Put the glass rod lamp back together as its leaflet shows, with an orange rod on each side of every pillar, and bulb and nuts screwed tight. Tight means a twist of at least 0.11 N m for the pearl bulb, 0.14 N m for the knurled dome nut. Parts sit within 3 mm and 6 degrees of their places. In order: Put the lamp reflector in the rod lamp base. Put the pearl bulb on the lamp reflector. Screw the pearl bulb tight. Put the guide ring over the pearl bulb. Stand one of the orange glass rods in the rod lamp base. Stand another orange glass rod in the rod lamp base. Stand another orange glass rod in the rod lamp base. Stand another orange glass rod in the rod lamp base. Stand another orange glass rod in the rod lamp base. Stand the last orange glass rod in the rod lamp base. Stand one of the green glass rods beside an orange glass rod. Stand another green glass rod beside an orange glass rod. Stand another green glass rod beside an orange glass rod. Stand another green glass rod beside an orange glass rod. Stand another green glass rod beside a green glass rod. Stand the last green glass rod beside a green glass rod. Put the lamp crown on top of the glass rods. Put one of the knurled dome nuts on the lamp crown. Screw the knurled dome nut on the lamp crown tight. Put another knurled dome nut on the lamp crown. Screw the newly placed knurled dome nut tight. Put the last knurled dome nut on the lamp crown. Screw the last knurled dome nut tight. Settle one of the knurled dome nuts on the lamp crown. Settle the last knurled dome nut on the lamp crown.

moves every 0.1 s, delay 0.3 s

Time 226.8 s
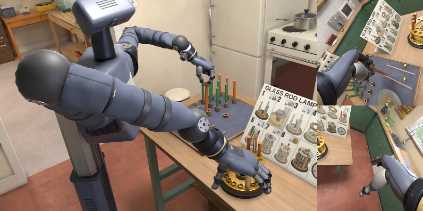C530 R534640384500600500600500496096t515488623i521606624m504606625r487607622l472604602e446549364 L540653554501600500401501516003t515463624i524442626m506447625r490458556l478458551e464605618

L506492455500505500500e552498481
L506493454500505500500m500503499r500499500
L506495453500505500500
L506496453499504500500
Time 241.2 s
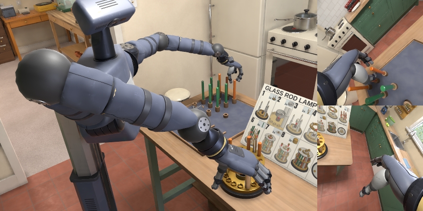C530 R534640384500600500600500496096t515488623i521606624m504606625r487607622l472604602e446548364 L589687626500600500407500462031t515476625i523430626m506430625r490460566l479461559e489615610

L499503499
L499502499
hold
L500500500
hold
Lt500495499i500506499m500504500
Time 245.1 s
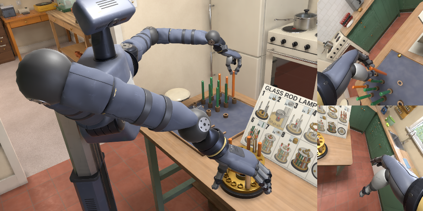C530 R534640384500600500600500496096t515488623i521606624m504606625r487607622l472604602e446548364 L579661596501600500402501482005t515465624i524444625m507445625r490457556l478458550e478608615

L487484458499509501500
L487483456499509500500
L486485455500509500500
L487484455500509500500
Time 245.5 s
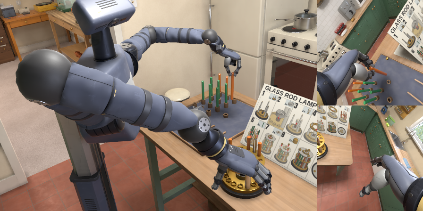C530 R534640384500600500600500496096t515488623i521606624m504606625r487607622l472604602e446548364 L574654577501600500400501495005t515465624i524444625m507445625r490457556l478458550e478606615

L487483455500509501500
L487483456499508501500e517493493
Re498502501 L486485457499509500500
L485487457500509500500e518494491
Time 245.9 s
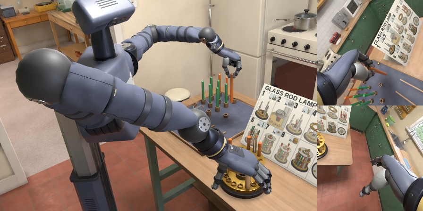C530 R534640384500600500600500496096t515488623i521606624m504606625r487607622l472604602e446548364 L569647557501600500400501508005t515465624i524444625m507445625r490457556l478458550e483605613

L485487458500509500500
L486486458499509500500
L486488458499509500500
L487487457500508500500
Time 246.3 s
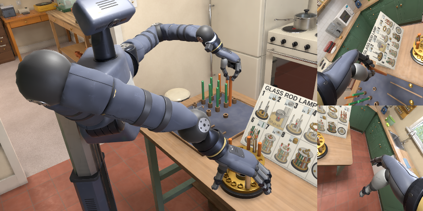C530 R534640384500600500600500496096t515488623i521606624m504606625r487607622l472604602e446548364 L563640539502600500402502522005t515465624i524444625m507445625r490457556l478458550e492603610

L487489454500508500500e529490479
L486492452500509500500
L486494453500509500500
L486495455499509500500
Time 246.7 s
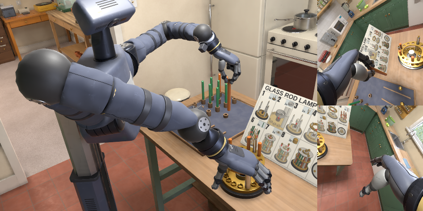C530 R534640384500600500600500496096t515488623i521606624m504606625r487607622l472604602e446548364 L557635519502600499406502534005t515465624i524444625m507445625r490457556l478458550e503600602

L487496455499509500500e526492470
L487498454500509500500
L488499454500508500500
L488500457499507500500
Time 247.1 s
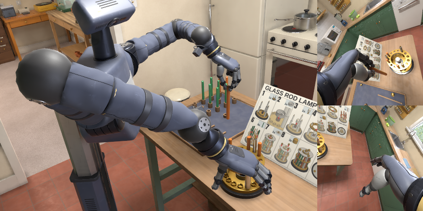C530 R534640384500600500600500496096t515488623i521606624m504606625r487607622l472604602e446548364 L552633499502600499411502546005t515465624i524444625m507445625r490457556l478458550e516596590

L488500464499507500500
L488501471499506500500
L491507477499505500500
L493514482500504500500
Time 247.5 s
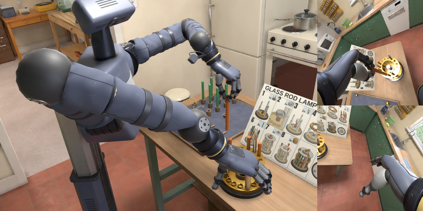C530 R534640384500600500600500496096t515488623i521606624m504606625r487607622l472604602e446548364 L547633480501600499417502556005t515465624i524444625m507445625r490457556l478458550e526595576

L496521489
L499525496
L500527499
L499526500
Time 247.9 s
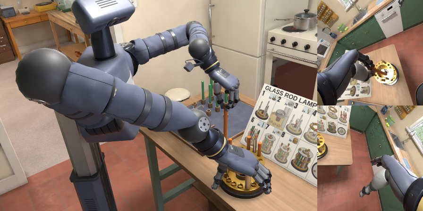C530 R534640384500600500600500496096t515488623i521606624m504606625r487607622l472604602e446548364 L544639472501600498421502561005t515465624i524444625m507445625r490457556l478458550e530597569

L500524501
L501522501
L502519501
L501515501
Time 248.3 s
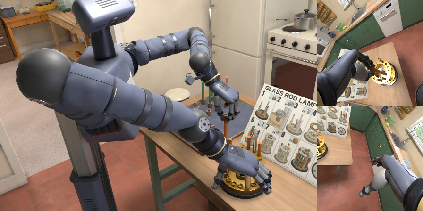C530 R534640384500600500600500496096t515488623i521606624m504606625r487607622l472604602e446548364 L544650472501600498421502561005t515465624i524444625m507446625r490457556l478458550e530604569

L501508501
L500502500
hold
hold
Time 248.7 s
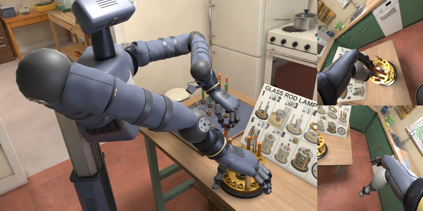C530 R534640384500600500600500496096t515488623i521606624m504606625r487607622l472604602e446548364 L545657472501600498421502561005t515465624i524444625m507446625r490457556l478458550e530608569

hold
hold
hold
hold
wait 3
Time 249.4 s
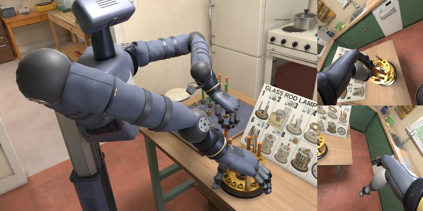C530 R534640384500600500600500496096t515488623i521606624m504606625r487607622l472604602e446548364 L545657472501600498421502561005t515465624i524444625m507446625r490457556l478458550e530608569

L500502501500500499500
L500504501
L499504501
L499504501500501499500
L499505501
L500505500
L500504500
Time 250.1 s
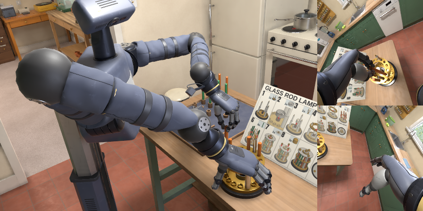C530 R534640384500600500600500496096t515488623i521606624m504606625r487607622l472604602e446548364 L545658472502600498421503561005t515465624i524444625m507446625r490457556l478458550e530609569

L500504501
L499504501
L499504500
L499504500
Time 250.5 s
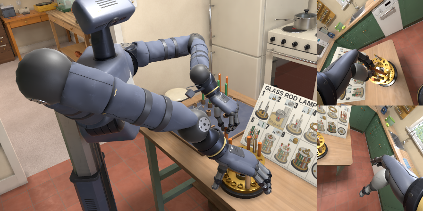C530 R534640384500600500600500496096t515488623i521606624m504606625r487607622l472604602e446548364 L545660472503600498421503562005t515465624i524444625m507446625r490457556l478458550e529610570

L500504500t502488496i498508496m499504498
hold
hold
hold
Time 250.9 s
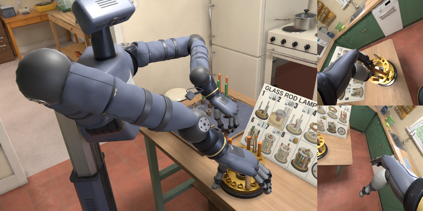C530 R534640384500600500600500496096t515488623i521606624m504606625r487607622l472604602e446548364 L544662472503600498421503562005t515465624i524444625m507446625r490457556l478458550e529611570

Lt502491497i499508498m500503499
Lt502493498i499507498m500502500
hold
Lt501492498
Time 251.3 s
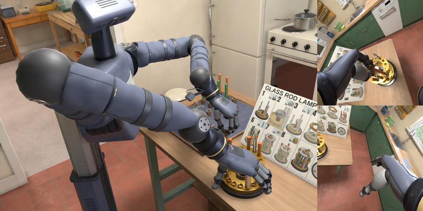C530 R534640384500600500600500496096t515488623i521606624m504606625r487607622l472604602e446548364 L545663472503600498421503562005t515464624i523444625m506446625r490457556l478458550e529611570

hold
L500501500
L500505500
L499509500
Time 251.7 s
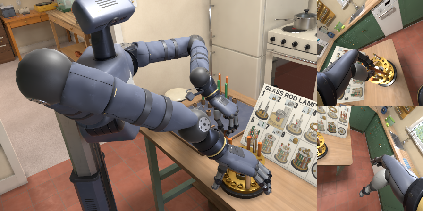C530 R534640384500600500600500496096t515488623i521606624m504606625r487607622l472604602e446548364 L545663472503600498421503562005t516465624i524444625m506446626r490457556l478458550e529611570

L500511500501500500500
L501512500
L501513500
L500514500
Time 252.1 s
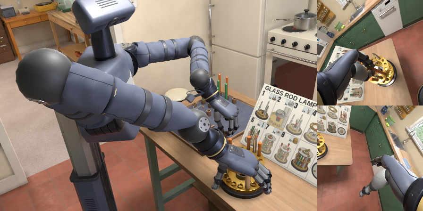C530 R534640384500600500600500496096t515488623i521606624m504606625r487607622l472604602e446548364 L544665472503600498421503562005t515465624i524444625m506446626r490457556l478458550e529613569

L499514500
L498513500500499499500
L499512500
L501512500
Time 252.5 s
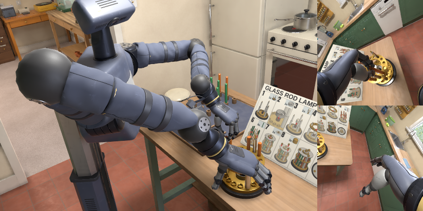C530 R534640384500600500600500496096t515488623i521606624m504606625r487607622l472604602e446548364 L545671472503600499421503562005t515465624i524444625m506446626r490457556l478458550e529617569

L501512501
L500512501
L500511501
L500509501
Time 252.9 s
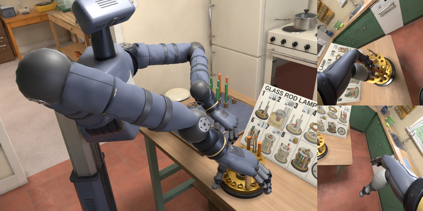C530 R534640384500600500600500496096t515488623i521606624m504606625r487607622l472604602e446548364 L545677472504600499421503561005t515465624i524444625m506446626r490457556l478458550e529620568

hold
L500501500
hold
hold
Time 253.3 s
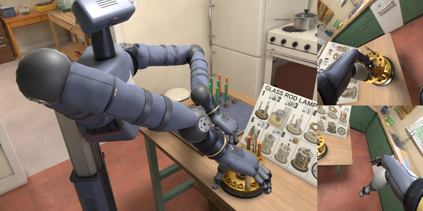C530 R534640384500600500600500496096t515488623i521606624m504606625r487607622l472604602e446548364 L545681473504600499421503561005t515465624i524444625m506446626r490457556l478458550e528623568

hold
Lt500496499i499504499m500501499
Lt501500500i500501500m500501500
Lt500502500i500498500m500498500
Lt500503500i500497500m500497500
Lt500503500i500496500m500495500
Lt500507500i500491500m500489500r500501502l500501501
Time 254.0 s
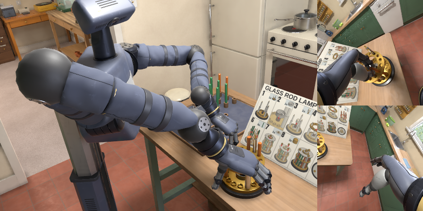C530 R534640384500600500600500496096t515488623i521606624m504606625r487607622l472604602e446548364 L545681472504600499421503561007t515467625i524444626m506445626r490457556l478458550e528623568

Lt500508500i500489500m500488500r501504504l501502505
Lt500506500r500501505l500501504
Li500496500r500501503l501502504
Lr500499505l500501504
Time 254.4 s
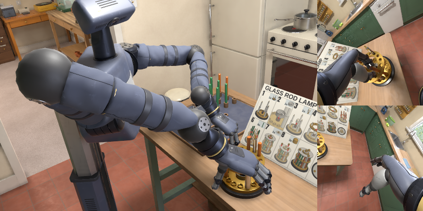C530 R534640384500600500600500496096t515488623i521606624m504606625r487607622l472604602e446548364 L545681472504600499421503561019t515471625i524437626m506437626r490457557l478459551e528623568

Ll501501504
Ll500499503
Lr500500502l500500502
Ll500500501
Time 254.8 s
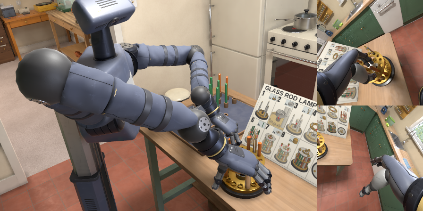C530 R534640384500600500600500496096t515488623i521606624m504606625r487607622l472604602e446548364 L545681472504600499421503561030t515476624i524431626m506431626r490459563l479461558e528623568

hold
Lr500501501
hold
L500497500t500501500i500499500m501499500
L499491500
L499485500
L500481500
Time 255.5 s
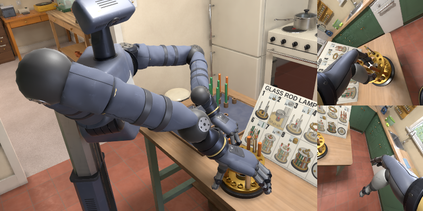C530 R534640384500600500600500496096t515488623i521606624m504606625r487607622l472604602e446548364 L545681472504600499421503561030t515476625i524431626m506431626r490460566l479461559e528622568

L500478499
L500476499
L501477504501499500500
L503480514501497501500
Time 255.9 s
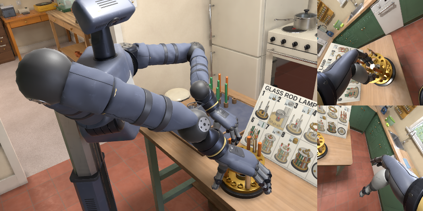C530 R534640384500600500600500496096t515488623i521606624m504606625r487607622l472604602e446548364 L545673472504600499421504561032t515477625i524430626m507430626r490460566l479461559e529618569

L505486523500496501500
L507494530500495500500
L509500536500493500500
L511501541500492500500
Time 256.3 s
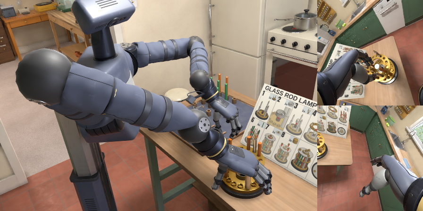C530 R534640384500600500600500496096t515488623i521606624m504606625r487607622l472604602e446548364 L546665478503600500419503558032t515477625i524430626m507430626r490460566l479461559e527612573

L511501544500492500500
L512501546500491500500
L512501546500491501500
L511502546500491501500
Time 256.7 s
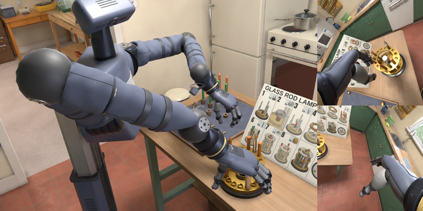C530 R534640384500600500600500496096t515488623i521606624m504606625r487607622l472604602e446548364 L550665495504600500413503548032t515477625i524430626m507430626r490460566l479461559e518611588

L510504546500490500500
L510504547501490500500
L511504547501491501500
L511505546500491500500
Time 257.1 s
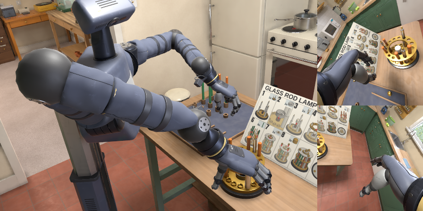C530 R534640384500600500600500496096t515488623i521606624m504606625r487607622l472604602e446548363 L554666515503600500407503535032t515477625i524430626m507430626r490460566l479461559e505611601

L511504546500491500500e471494517
Re500500500 L511501546500491500500
L512500546500491500500e475495513
L511501546500491500500
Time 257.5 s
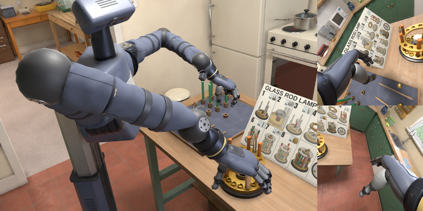C530 R534640384500600500600500496096t515488623i521606624m504606625r487607622l472604602e446548363 L558668536502600501403502522032t515477625i524430626m507430626r490460566l479461559e491609610

L511500546500491500500
L510502547500490501500
L511502547500490500500
L511502546500491500500
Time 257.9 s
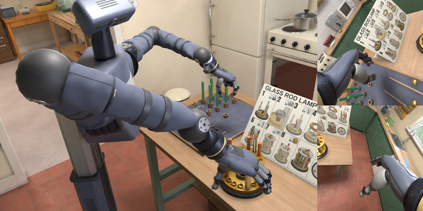C530 R534640384500600500600500496096t515488623i521606624m504606625r487607622l472604602e446548364 L563668556502600501400502509032t515477625i524430626m507430626r490460566l479461559e480608614

L512502547500491500500
L513503547500491500500
L513504547501491500500
L513504547501491500500
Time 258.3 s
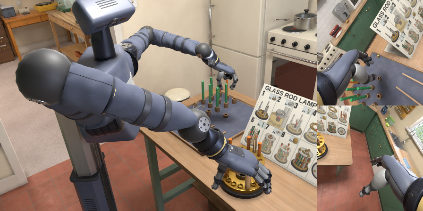C530 R534640384500600500600500496096t515488623i521606624m504606625r487607622l472604602e446548364 L567669577501600500400501494032t515477625i524430626m507430626r490460566l479461559e474607616

L511503547500490500500
L510502546500490500500
L510501545500491500500
L510501544500491500500e505497499
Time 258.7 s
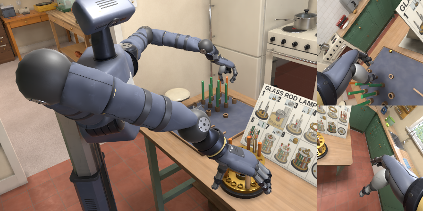C530 R534640384500600500600500496096t515488623i521606624m504606625r487607622l472604602e446548364 L572670595501600501402501482032t515477625i524430626m507430626r490460566l479461559e472607617

L510501544500491500500
L510502542500491500500
L509504539501492500500
L509505535501493500500
